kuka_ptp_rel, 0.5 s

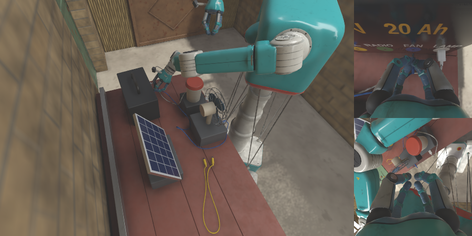R joints 95 39 -68 118 -79 59 59, 312 49 387, -5 54 -84, -77 -56 -31, 13, tips 0 -14 123, 13 0 123, 0 13 123, -14 0 123. L joints 72 15 -100 63 45 -76 -102, 566 152 57, 49 43 -76, 87 -17 46, 0, tips 0 2 120, 6 0 122, 0 -12 121, -13 0 121. Torso joints 553. Base. Camera 189 866 848, 20 -56 -80, -95 -32 -1

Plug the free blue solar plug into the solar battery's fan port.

R: GRIP(13.2)
L: PTP_REL {A1 -0.13, A2 0.31, A3 0.11, A4 -1.37, A5 0.09, A6 1.18, A7 -1.21}
L: GRIP(0.0)
